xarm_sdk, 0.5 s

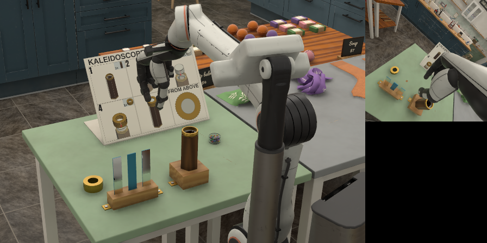R 535 -91 304, 0 0 -100, 99 -13 0, 19, tips 21 37 176, 22 94 178, 9 62 105, -14 57 93, -30 55 85. Camera -621 920 1043, 63 -62 -47, -69 -72 2
arm.set_servo_cartesian([535.5, -91.5, 303.9, 179.9, 0.2, 82.3])
arm.set_gripper_position(118)
arm.move_thumb(21.4, 37.3, 176.1)
arm.move_index(22.0, 93.5, 177.6)
arm.move_middle(8.8, 61.6, 105.5)
arm.move_ring(-14.4, 56.8, 93.4)
arm.move_little(-30.0, 55.3, 84.5)

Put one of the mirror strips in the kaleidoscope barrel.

arm.set_servo_cartesian([542.0, -72.4, 282.5, 180.1, 0.0, 79.6])
arm.set_gripper_position(143)
arm.move_thumb(21.5, 35.4, 177.2)
arm.move_index(21.1, 97.5, 178.4)
arm.move_middle(8.7, 61.8, 106.0)
arm.move_ring(-14.7, 57.0, 93.7)
arm.move_little(-30.4, 55.4, 84.8)
